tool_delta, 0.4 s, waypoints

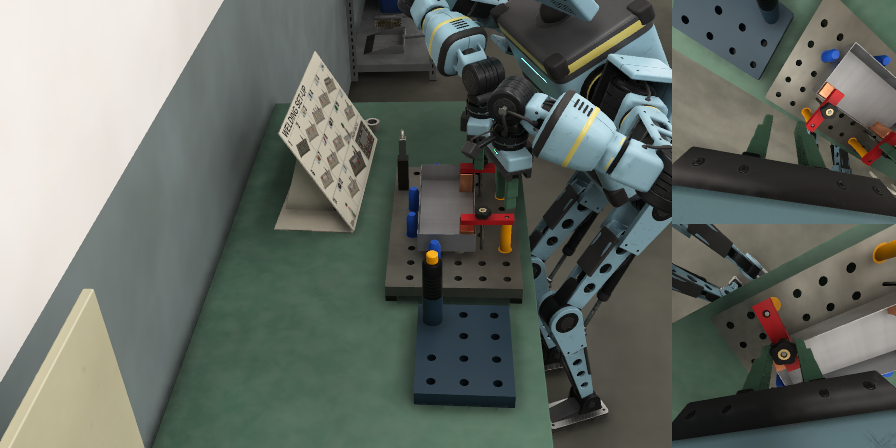R 254 1023 1624, 0 100 0, -31 0 -95, 33. L 259 928 1333, -1 100 0, -23 0 97, 31. Base. Camera 1165, -4 59 81, 100 7 0

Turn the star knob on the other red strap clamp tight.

R500500499500500552511 L501500500499499500500 B500500500
